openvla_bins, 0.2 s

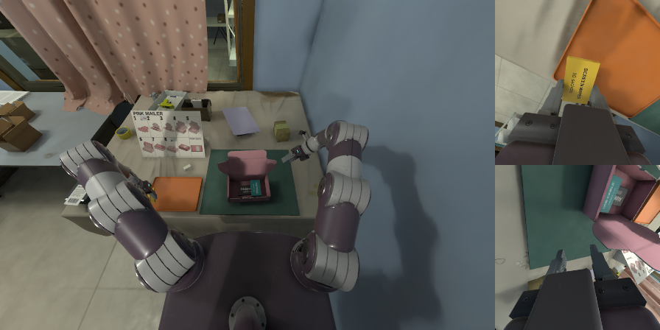R 219 -30 898, -53 40 75, -79 10 -61, 48. L -511 172 855, 0 58 81, 94 -28 21, 50. Base. Head 0 54. Camera 1624, 0 -58 -81

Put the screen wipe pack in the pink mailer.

127 128 128 128 128 128 129 138 126 125 128 129 129 114 128 128 128 128 128
